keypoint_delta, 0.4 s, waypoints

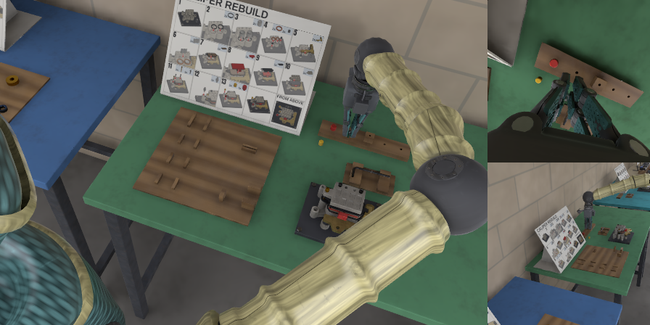R 344 902 850, 1 100 0, 98 -1 -19, 9. Base. Camera 971, 5 78 62, 100 -7 0

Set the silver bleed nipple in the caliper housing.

R439490389507499485489500509 B500500500
